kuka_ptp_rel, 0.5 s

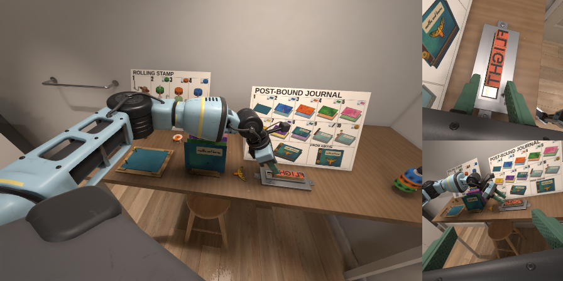R joints 30 48 63 143 -60 87 12, 296 -319 319, 62 73 -28, 71 -68 -21, 110. L joints 116 27 -98 86 -83 47 -13, 601 22 59, 22 -53 -82, -93 -37 -1, 37. Torso joints 409. Base. Head 30 40. Camera 186 42 467, 67 38 -64, 50 -87 0

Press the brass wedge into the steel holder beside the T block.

R: PTP_REL {A1 0.43, A2 0.73, A3 0.06, A4 -0.21, A5 0.27, A6 -0.32, A7 0.37}
L: PTP_REL {A1 11.28, A2 12.06, A3 -0.46, A4 7.95, A5 3.37, A6 9.46, A7 8.03}
L: GRIP(39.9)
SET_torso({t1 -3.0})
